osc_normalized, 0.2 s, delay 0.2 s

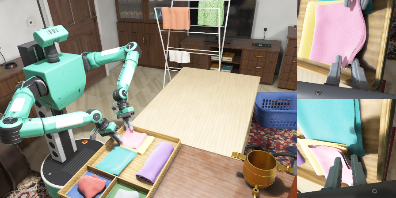R 628 -160 823, 45 27 -85, -88 0 -47, 17. L 627 -46 823, 44 -36 -82, -88 2 -47, 18. Base. Camera 1284 -956 1668, -42 75 -51, 89 46 -7

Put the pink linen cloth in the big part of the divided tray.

[-0.029, -0.001, 0.070, -0.005, 0.038, 0.000, 0.56, -0.026, -0.004, 0.072, -0.001, 0.022, 0.000, 0.56, 0.000, 0.000, 0.000]
